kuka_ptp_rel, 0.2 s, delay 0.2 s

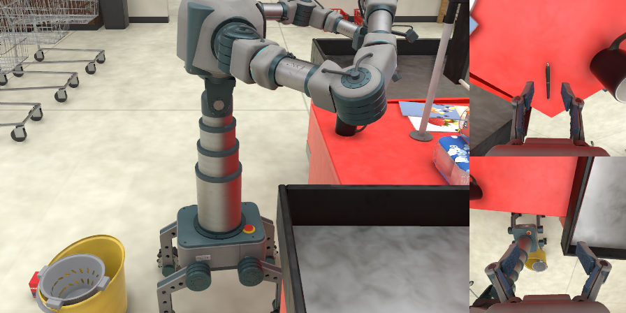R joints 89 60 -55 127 -75 115 -111, 368 -263 1022, 0 0 -100, 0 -100 0, 96. L joints 90 28 -99 73 -92 83 -10, 583 185 787, -7 8 -99, -82 -57 1, 50. Torso joints 283. Base. Camera -84 -1236 1405, 10 86 -50, 99 -12 -1

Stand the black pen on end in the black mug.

L: PTP_REL {A1 -0.09, A2 -0.05, A3 -0.02, A4 -0.13, A5 -0.03, A6 -0.08, A7 -0.06}
